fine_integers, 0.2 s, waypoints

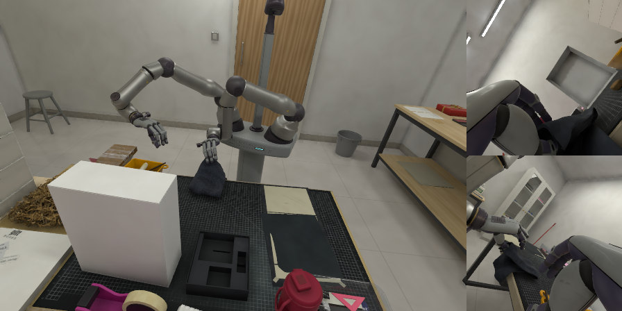R 500 -303 120, 12 55 -83, 18 81 56, 52, tips 17 17 137, 26 86 138, 6 86 138, -15 86 134. L 467 -55 77, 68 52 -52, -59 -3 -81, 27, tips 17 -30 137, 24 -73 138, 6 -73 138, -14 -74 134. Camera 1281 368 654, -81 -31 -50, -40 91 7
50047,-30315,11971,3193,29260,9019,5225,1656,1684,13705,2561,8556,13783,550,8562,13804,-1497,8643,13371,46681,-5515,7724,-17224,12597,-3474,2663,1656,-2995,13701,2441,-7298,13803,550,-7317,13782,-1382,-7378,13389

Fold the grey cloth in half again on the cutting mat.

50049,-30319,11966,3194,29260,9020,5206,1666,1652,13650,2568,8595,13816,550,8574,13769,-1457,8650,13366,46457,-5526,7428,-17213,12558,-3441,1844,1656,-3495,13701,2441,-6798,13803,550,-6817,13782,-1382,-6878,13389
